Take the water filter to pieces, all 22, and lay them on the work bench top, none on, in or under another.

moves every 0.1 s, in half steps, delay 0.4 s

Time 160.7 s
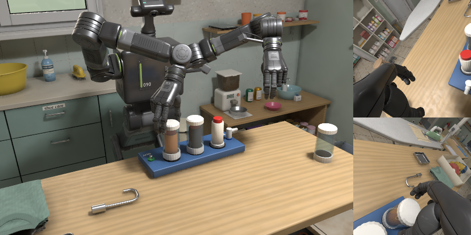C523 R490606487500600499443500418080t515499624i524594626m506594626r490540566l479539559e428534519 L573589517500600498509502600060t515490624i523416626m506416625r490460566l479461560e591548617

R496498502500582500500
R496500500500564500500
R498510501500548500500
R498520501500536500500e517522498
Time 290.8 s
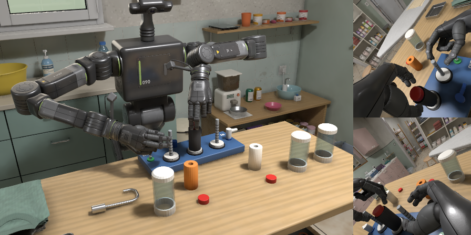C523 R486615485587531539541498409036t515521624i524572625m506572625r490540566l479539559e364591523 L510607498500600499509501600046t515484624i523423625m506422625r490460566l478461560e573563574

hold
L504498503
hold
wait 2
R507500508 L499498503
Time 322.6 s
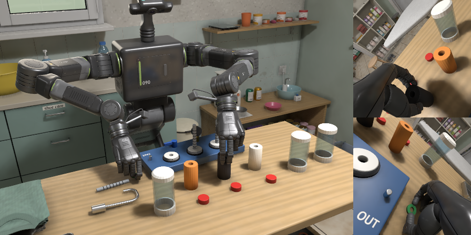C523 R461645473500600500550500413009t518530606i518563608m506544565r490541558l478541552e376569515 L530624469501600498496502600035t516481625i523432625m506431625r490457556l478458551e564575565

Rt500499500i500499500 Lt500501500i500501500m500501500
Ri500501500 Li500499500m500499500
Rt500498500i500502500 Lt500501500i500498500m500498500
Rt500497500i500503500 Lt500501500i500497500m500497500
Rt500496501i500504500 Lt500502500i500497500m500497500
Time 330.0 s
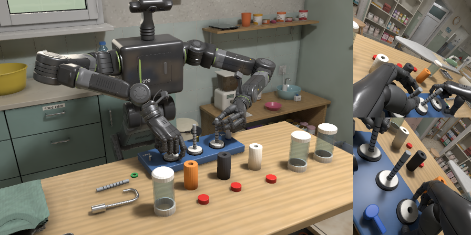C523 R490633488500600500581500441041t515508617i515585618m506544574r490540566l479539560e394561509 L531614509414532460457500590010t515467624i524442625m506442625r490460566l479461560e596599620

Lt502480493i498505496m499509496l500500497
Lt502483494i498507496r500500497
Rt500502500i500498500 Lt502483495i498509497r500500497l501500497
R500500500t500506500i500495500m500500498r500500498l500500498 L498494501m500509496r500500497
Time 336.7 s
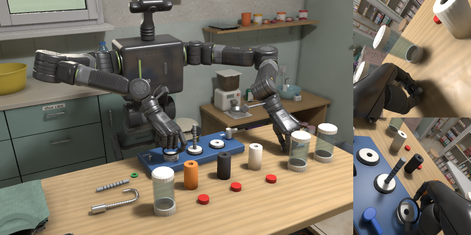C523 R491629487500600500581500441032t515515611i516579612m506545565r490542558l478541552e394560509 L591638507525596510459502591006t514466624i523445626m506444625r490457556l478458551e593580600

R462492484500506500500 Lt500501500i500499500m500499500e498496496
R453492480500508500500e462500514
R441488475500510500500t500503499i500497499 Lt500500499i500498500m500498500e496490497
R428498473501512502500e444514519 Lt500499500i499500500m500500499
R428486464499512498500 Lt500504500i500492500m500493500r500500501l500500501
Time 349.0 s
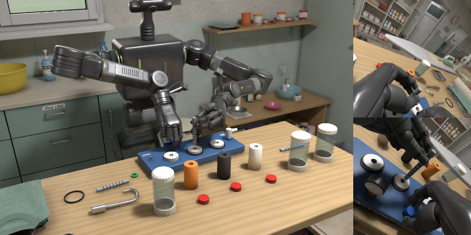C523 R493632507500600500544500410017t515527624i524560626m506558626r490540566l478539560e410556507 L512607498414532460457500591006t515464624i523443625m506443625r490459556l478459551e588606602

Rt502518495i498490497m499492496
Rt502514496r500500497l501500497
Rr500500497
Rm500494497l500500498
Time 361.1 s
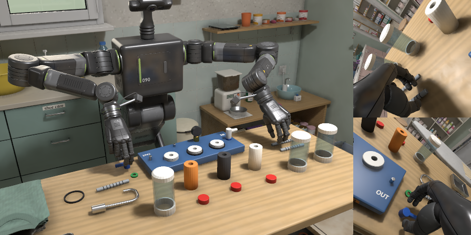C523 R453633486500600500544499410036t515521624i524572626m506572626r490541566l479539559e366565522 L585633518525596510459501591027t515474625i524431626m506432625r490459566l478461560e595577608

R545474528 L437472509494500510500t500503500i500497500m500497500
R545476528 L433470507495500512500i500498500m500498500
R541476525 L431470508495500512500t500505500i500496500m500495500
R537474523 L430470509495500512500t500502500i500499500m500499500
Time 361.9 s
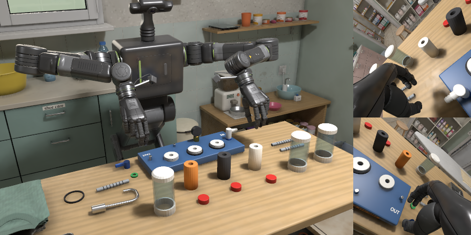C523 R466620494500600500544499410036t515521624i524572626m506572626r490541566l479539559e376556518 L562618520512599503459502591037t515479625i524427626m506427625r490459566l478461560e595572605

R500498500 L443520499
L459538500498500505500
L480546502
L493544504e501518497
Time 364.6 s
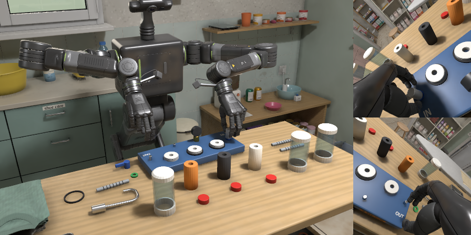C523 R470617496500600500544500410036t515521624i524572626m506572626r490541566l479539559e381552516 L541627520501600499458501591033t515477624i524429626m506428625r490460566l479461559e591576596

Lt500496500i500506500m500505500
Lt500496500i500506500m500505500
Lt500496500i500502500m500505500
Lt500501500m500505500
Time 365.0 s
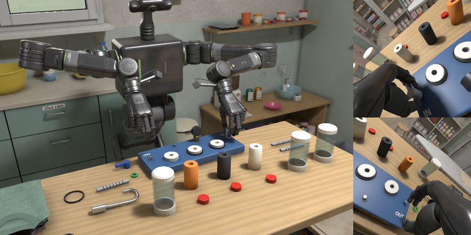C523 R470617496500600500544500410036t515521624i524572626m506572626r490541566l479539559e381552516 L541627520501600499458501591022t515472624i524436626m506434625r490460566l478461560e591576596

Lt500494498i499506498m500502499l500500499
Lt501485495i498510497m500505497r500500498l501500497
Lt501482494i498511496m500506496r500500497
Li498510497
Lr500500497l501500497
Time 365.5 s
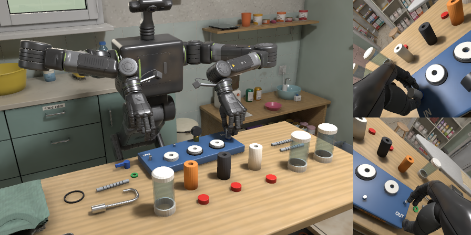C523 R470617496500600500544500410036t515521624i524572626m506572626r490541566l479539559e381552516 L541627520501600499458501591016t515471625i524440626m506440626r490460566l478461560e591576596

Lr500500497
Lt502484495m499507497
Lr500500497l500500498
hold
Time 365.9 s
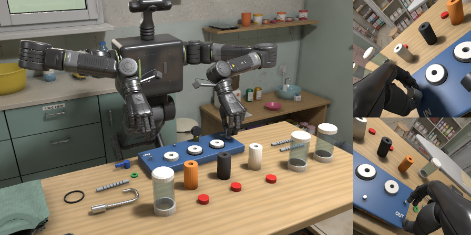C523 R470617496500600500544500410036t515521624i524572626m506572626r490541566l479539559e381552516 L541627520501600499458501591013t515468624i524441626m507440625r490460563l479461557e591576596

L499496503
L501494502r500499498l500499498
L501490502
L501488502t502482494i498512496m500507497
L503486501t502480493i498513495m500508496r499499499l500499499
L503486501t502478492i497514495m500509496
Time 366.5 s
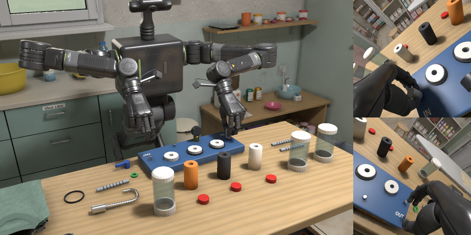C523 R470617496500600500544500410036t515521624i524572626m506572626r490541566l479539559e381552516 L541627520501600499458501591013t515468624i524441626m506440625r491461559l479461553e591576596

Lr499499499
Lt502477492r500499499l500499499
hold
hold
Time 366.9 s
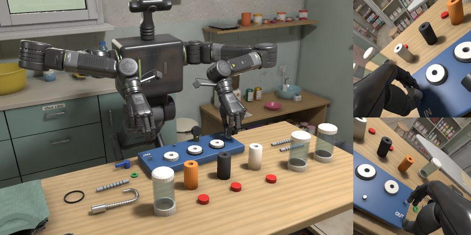C523 R470617496500600500544500410036t515521624i524572626m506572626r490541566l479539559e381552516 L541627520501600500458501591013t516469624i525441626m506441624r490459557l479459552e591575596

L501500502500500500500r500498499
hold
L499498503
L499492503
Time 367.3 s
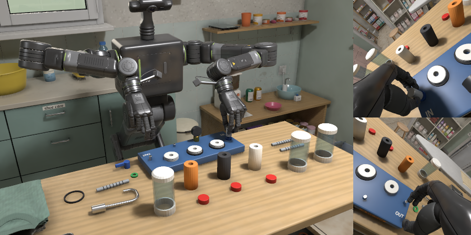C523 R470617496500600500544499410036t515521624i524572626m506572626r490541566l479539559e381552517 L542625520501600499458501591013t515468624i524441626m506441624r490458556l478458551e591575597

L499486503
L501482502
L502478504
L502472504
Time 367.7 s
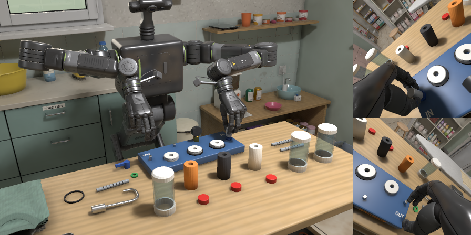C523 R470617496500600500544500410036t515521624i524572626m506572626r490541566l479539559e381552516 L542625520501600499458501591013t515468624i524441626m506441624r490457556l478458550e591575597

L512474509
L533484519
L555494529e524496557
L569498535
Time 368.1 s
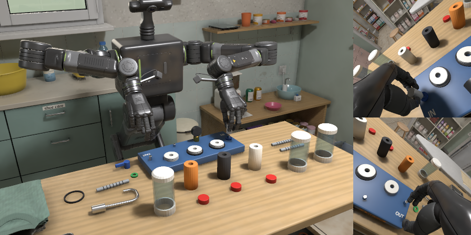C523 R470617496500600500544500410036t515521624i524572626m506572626r490541566l479539559e381552516 L542622520501600499458501591013t515468624i524441626m506441624r490457556l478458550e591574597

R507496505 L576498539
R516494509 L575500537
R531496515m500501500 L574502535
R543496520 L576502531
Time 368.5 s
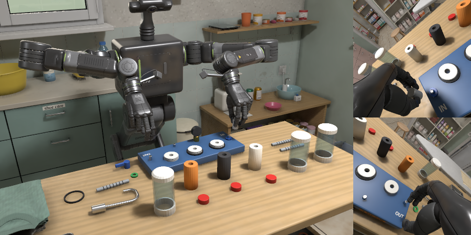C523 R470617496500600500544500410036t515521624i524572626m506572626r490541566l479539559e381552516 L550619523501600499458501591013t515468624i524441626m506441624r490457556l478458550e594572603

R553494526500498500500t500499500i500501500 L578498530e508500569
R560490531 L576498531
R563488532m500501500 L573498533
R561490533 L571502534
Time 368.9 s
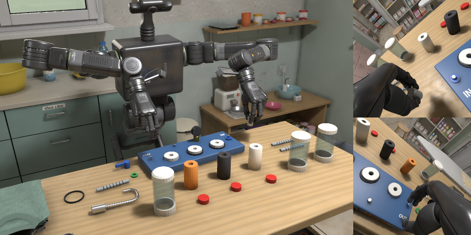C523 R475617498500600500544500410037t515521624i524572626m506573626r490541566l479539559e384552515 L565620530501600499458501591013t515468624i524441626m506441624r490457556l478458550e598574618

R560492531500498500500t500499500i500501500e570482494 L571502534
R560490531 L568504533
R559490529 L563516532
R557490530 L554536528
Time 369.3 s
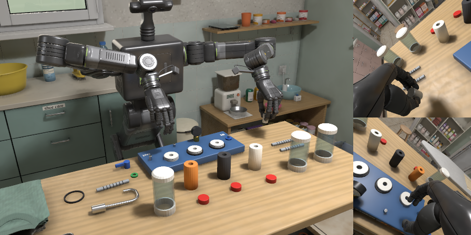C523 R487615504500600500544500410038t515520624i524573626m506574626r490541566l479539559e398548512 L580620537501600499458501591012t515468624i524441626m506441624r490457556l478458550e599575632

R557492530501498497500 L541548521
R558492532 L526548513
R552504529500498500500 L513538507
R537526523 L505526504
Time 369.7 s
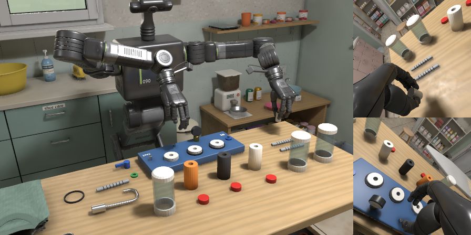C523 R500614510500600500545500411040t515520624i524574626m506574626r490541566l479539559e412545511 L594623543501600499458501591012t515468624i524441626m506441624r490457556l478458550e599576642

R522544515 L502516504
R508548507e525520496 L498512501
R498542501 L498510501
R496530500 L496506500
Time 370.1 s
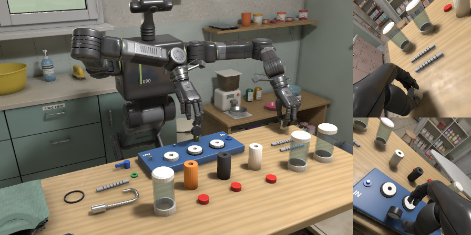C523 R511614516500600500546500411040t515519624i524574626m506574626r490541566l479539559e425545512 L600632545501600499459501591012t515468624i524441626m506441624r490457556l478458550e598579646

R496518500 L496504502
R498506501
hold
L498496501t502477492i498515494m499508497
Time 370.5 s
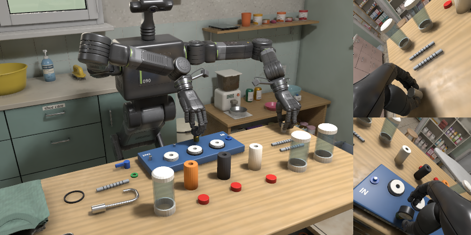C523 R513623517500600500546500411040t515519624i524574626m506574626r490541566l479539559e431548511 L600635545501600499458501591012t515468624i524441626m506441624r490457556l478458550e598579646

hold
hold
hold
R496498500 L496496500
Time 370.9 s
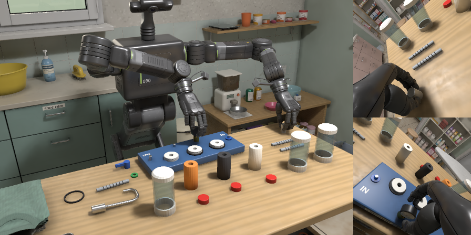C523 R513625517500600500546500411040t515519624i524574626m506574626r490541566l479539559e432550511 L600636545501600499458501591012t515468624i524441626m506441624r490457556l478458550e598579646

hold
R496498500 L496496500
R496498500
hold
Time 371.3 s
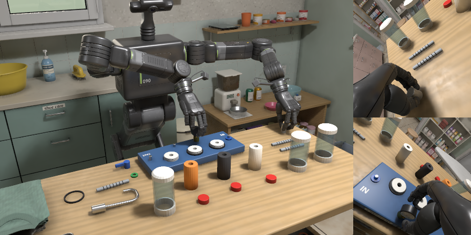C523 R513625517500600500546500411040t515519624i524574626m506574626r490541566l479539559e432550511 L600636545501600499458501591011t514467624i526443626m505440625r490457556l478458550e598579646

hold
R499498503t500503500i500496500m500496500 Lt503483494i496510496m500507497
R500498504i500497499m500498499 Lt501494499i499503499m500503499
Rt501511498i500494498m500495498r500500498l500500499 Lt500501500i500499500m500499500
R497498504t500504500i500495500m500495500r500499500l501500500 Lt500501500i501499500m500499500
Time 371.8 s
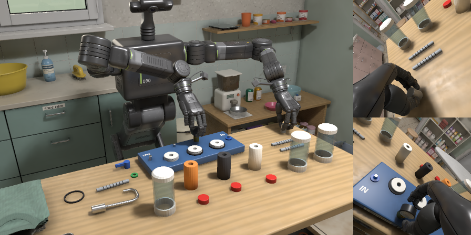C523 R513625517500600500546500411040t515519624i524574626m506574626r490541566l479539559e431550511 L600636545501600499458501591011t514467624i526443626m505440625r490457556l478458550e598579646

Rt500504500 Lt500501500i500498500m500498500
Rt500501501m500497501l500500501 Lt500502500i500498500m500498500
Rt500503500i500495500m500495500 Lt500505500i500493500m500494500r500501501l500501501
Rt500504500i500494500m500495500 Lt501510500i499486500m500489500r500501502l501503503
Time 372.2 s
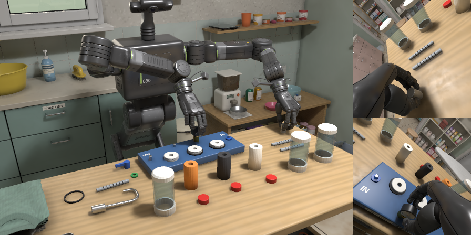C523 R513625517500600500546500411029t515526624i524569625m506570624r490541565l478539559e432550511 L600636545501600499458501591014t514469624i526441626m505439625r490457556l478458550e598579646

Rt500504500i500494500m500495500 Lt501508500i498489500m501491500r500502506l500501504
Rt500504500i500494500m500495500 Lt501504500m501495500r500501504l500501503
Rt500504500i500494500m500495500 Lr500503504l500500506
Rt500499500i500494500m500495500 Lr500501505
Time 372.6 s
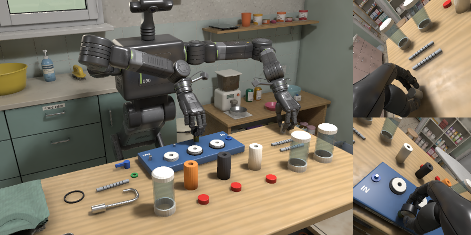C523 R513625517500600500546500411021t515528624i524565626m506565625r490540566l478539560e432550511 L600636545501600499458501591022t514473624i526437626m505435625r490457556l478459551e598579646

Rt500506498i499496498m500497498l501500499
Rt501514496i498493497m499494497r500500497l501500498
Rt502523492i498490495m499492495l501500497 Lr500500502l500500501
Rm499491496
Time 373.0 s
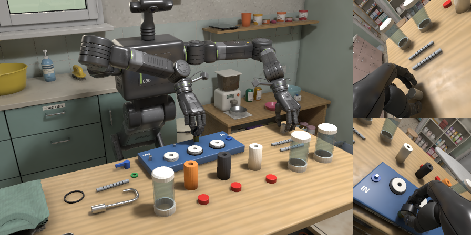C523 R513625517500600500546500411013t515531625i524559626m506560626r490540566l478539560e432550511 L600636545501600499458501591036t515479624i524428626m506427625r490460562l478461557e598579646

Ri498488496m500490496r500500497l501500497
Rr500500497
Rl501500498
Rm499490495r500500497l500500498
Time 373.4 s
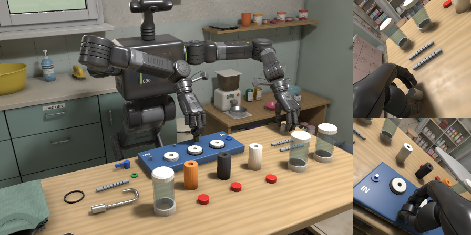C523 R513625517500600500546500411011t515533624i524558626m506559625r490540564l479539557e432550511 L600636545501600499458501591036t515478624i524428626m506427625r490460566l478461559e598579646

hold
Rr500501497l500500498 L498490501
R498496501 L498478501
R498494501 L496464500
R496492502r500501498l500501499 L495454498
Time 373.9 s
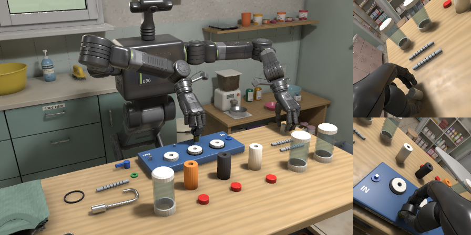C523 R513625517500600500546500411011t515533624i524558626m507559625r490539560l479539554e432550511 L600636545501600499458501591036t515478624i524428626m506427625r490460566l478461560e598579646

R496490502 L493446495
R498488501 L487446493
L476448490
R498484501r500502499l500501499 L463458486e503484480
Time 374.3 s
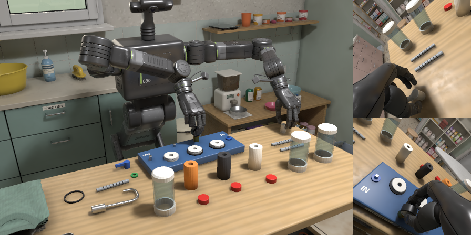C523 R513625517500600500546500411011t515533624i524558626m507558625r490540558l479539553e432550511 L600631545501600499458501591036t515478624i524428626m506427625r490460566l478461560e598579646

L456468483
L455474481
L462482484
L468484488
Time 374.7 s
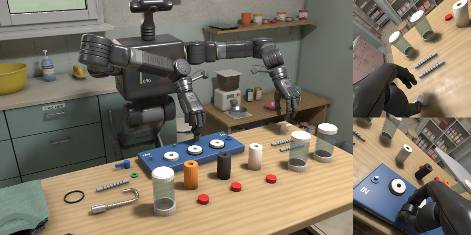C523 R513624517500600500546500411011t515533624i524558626m507558625r490541557l479540552e431549511 L597621543501600499458502591036t515478624i524428626m506427625r490460566l478461560e598577645

R496496502 L476488493
hold
hold
hold
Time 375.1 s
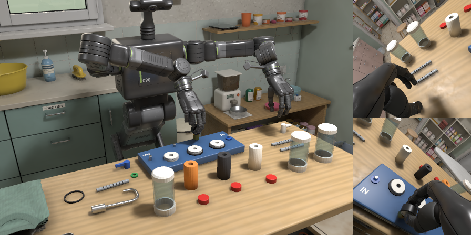C523 R513623517500600500546500411011t515533624i524558626m507558625r490543556l478541551e431549511 L589617540501600499458501591036t515478624i524428626m506427625r490460566l478461560e599575639

hold
Lt500504501i499495501m499504498
Lt500514502i497484502m499517487
Lt500525501i496474500m499527469
Lt500527498i495473497m500524460
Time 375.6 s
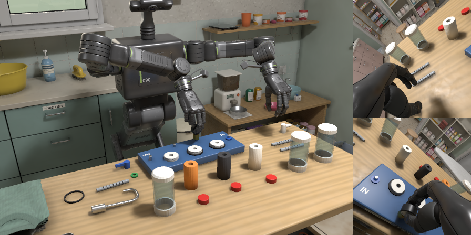C523 R513623517500600500546500411011t515533624i524558626m507558625r490543556l478541551e431549511 L587616539501600499458501591036t515478624i524428626m506427625r490460566l478461560e599574638

Lt500521497i494482496m501513466
Li495492497
Lm501501492
Lm500499495
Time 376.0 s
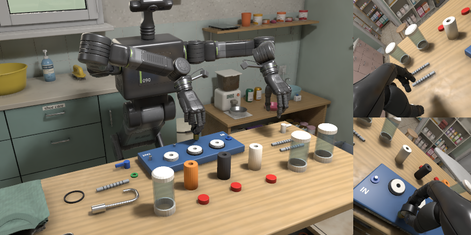C523 R513623517500600500546500411011t515533624i524558626m507558625r490543556l478541551e431549511 L587616539501600499458501591048t515491626i522412628m505445612r490460566l478461560e599574638

hold
hold
hold
hold
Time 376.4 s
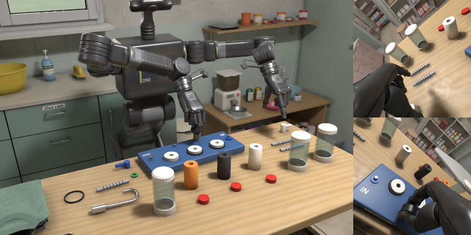C523 R513623517500600500546500411011t515533624i524558626m507558625r490543556l478541551e431549511 L587616539501600499458501591070t515512623i516395624m506458578r490460566l478461560e599574638

R498494501
R498488501
R496482502
R496478502
R496472500
R491468496
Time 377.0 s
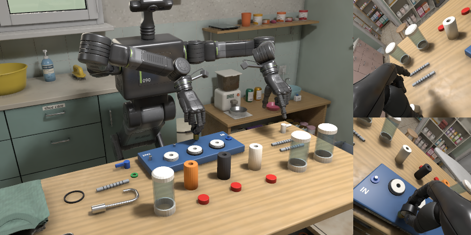C523 R513623517500600500546500411011t515533624i524558626m507558625r490543556l478541551e431548511 L587616539501600499458501591072t515512623i515395624m506456574r490460566l478461560e599574638

R473474488
R453484480 L496496500t501494502i500507502
R435492472 L484498495i500506502
R425496468 L471500488t501493501i500508501
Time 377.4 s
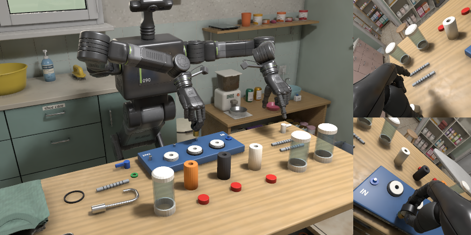C523 R513619517500600500546500411011t515533624i524558626m507558625r490543556l478541551e430547512 L587616539501600499458501591072t515512623i515395624m506456574r490460566l478461560e599574638

R416498459 L460502485t500495500i500506500
R411500453 L454502482t500494500i500507500
R411500450e398514510 L447504479t500492499i500510493
R415500453 L441506475t500490495i500508495e499492453
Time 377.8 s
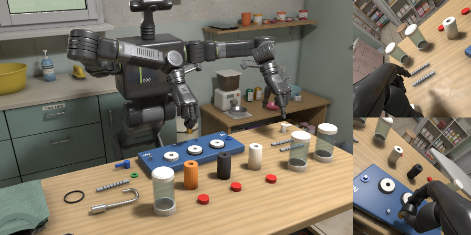C523 R505616513500600500546500411011t515533624i524558626m507558625r490543556l478541551e420545511 L586616539501600499458501591066t515508624i515399625m506456574r490460566l478461560e599574637

R416500455 L438506474t500488488i500510487
R411498453 L438502474t500488484i501511487
R410496451e402524533 L437504477t500491487i501511489
R411494450 L437502477t501491493i501508495
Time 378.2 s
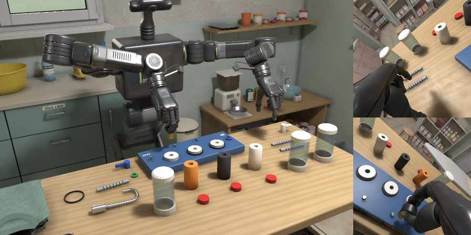C523 R488616504500600500546500411010t515533624i524558626m507558625r490543556l478541551e400548511 L578617535501600499458501591053t515500625i515409625m506456574r490460566l478461560e599575631

R414496451 L441502475t500496497i500500499m500500499r500500499
R417498452 L441500475t500501499i500502500m501500500r500499500
R417498456e432528542 L441502475t500497499m501500500
R416496459 L440504478t500497499i500505499m500500499r499500500e480492443
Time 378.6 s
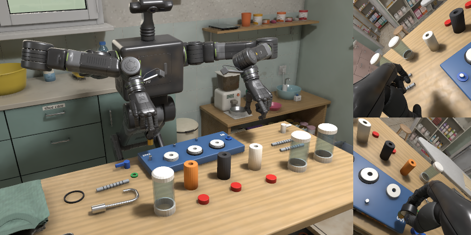C523 R471616494500600500546500411010t515533624i524558626m507558625r490543556l478541551e381553517 L566619530501600499458501591030t516485610i516424609m506456574r490460566l478461560e598573620

R416502459 L440508478t500492498i501508497m499500497r500500497l501500498
R421512459 L444514480t501498500i500501500m499500500r500501500l501500500
R434534463 L457534484t500498500i500502500m500500501r500500499l500500499
R451546472 L475546491t500501501i499496501r500500502l500500501
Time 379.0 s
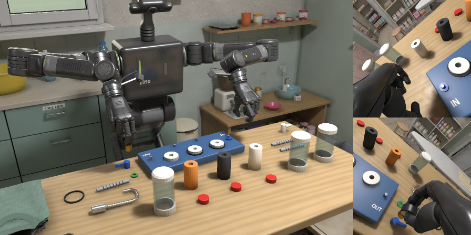C523 R454616485500600500546500411010t515533624i524558626m507558625r490543556l478541551e365559524 L554619524501600499458501591025t516482607i516427608m507456574r490460566l478461560e596573608

R471552484 L491550496m500500501
R485546494 L500542500r500500501
R493534499 L504530503
R493524499 L502522504
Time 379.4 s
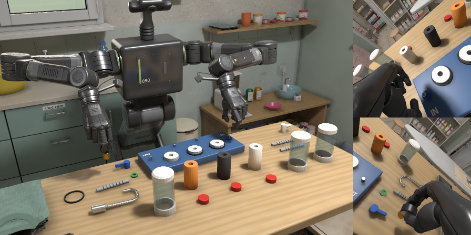C523 R438619476500600500546500411010t515533624i524558626m507558625r490543556l478541551e355565532 L542623520502600499458501591018t517477606i517431607m506456573r490460565l479461559e591574598

R494514501 L502514504e500502500
R496512502 L502510504
R499508503 L504504503
R501506502 L502504504
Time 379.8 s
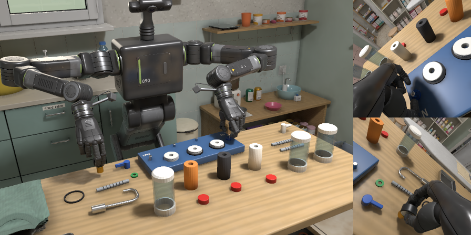C523 R434629473500600500546500411010t515533624i524558626m507558625r490543556l478541551e354569533 L541632519501600499458501591019t516477606i517429607m506456574r490460566l479461559e591579596

hold
hold
hold
Rt503521493i498488495m499491496l500501500
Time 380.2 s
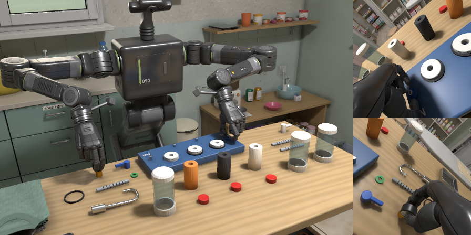C523 R433632473500600500546500411010t515533624i524558626m507558625r490543556l478541551e353570534 L542635519501600499458501591020t516477606i517429607m506456574r490460566l479461559e591579596

R502496504
R505496504 L505498504
R505496504
hold
hold
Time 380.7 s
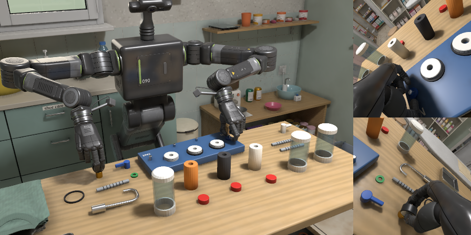C523 R433633473500600500546500411010t515533624i524558626m506558625r490543556l478541551e353570533 L542635519501600499458501591020t516477606i517429607m506456574r490460566l479461559e591579596

hold
Rt502511497i499494498m500495498 L499500503
Rt500500499i500499500m500499500 L497500504
Rt500499500i500501500m500501500 L497502504
Rt500499500i500502500m500502500 L498502501
Rt500499500i500503500m500503500
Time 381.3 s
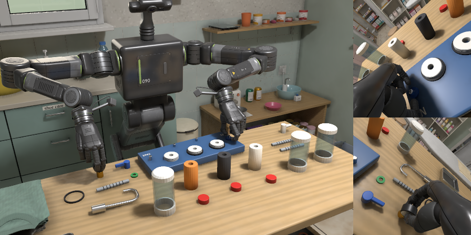C523 R433633473500600500546500411010t515533624i524558626m506558625r490543556l478542551e354570533 L542635520501600499458501591020t516477606i517429607m506456574r490460566l479461559e591579597

Rt500498500i500503500m500503500
Rt500496500i500505500m500504500r500500503l500499503
Rt500496500i500506500m500505500 Lt501495500i500505500
Rt500492500i500510500m500509500r500499503
